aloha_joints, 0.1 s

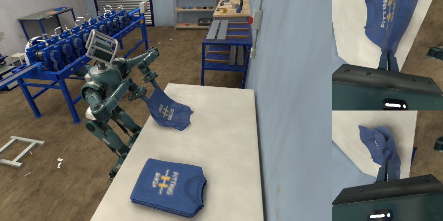R joints 100 51 -81 136 -101 79 -7, 396 -108 989, 48 27 -84, -87 1 -50, 4. L joints 105 40 -85 132 -102 89 1, 402 95 988, 50 -9 -86, -86 0 -50, 4. Torso joints 305. Base. Camera 922 -1299 1817, -25 77 -58, 96 26 -7
[1.829, 0.703, -1.488, 2.298, -1.786, 1.545, 0.011, 0.04, 1.753, 0.894, -1.417, 2.366, -1.764, 1.373, -0.119, 0.04, 0.305, 0.000, 0.000, 0.000]

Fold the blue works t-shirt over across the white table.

[1.891, 0.688, -1.411, 2.225, -1.605, 1.605, -0.045, 0.00, 1.819, 0.872, -1.344, 2.293, -1.573, 1.438, -0.159, 0.00, 0.305, 0.000, 0.000, 0.000]
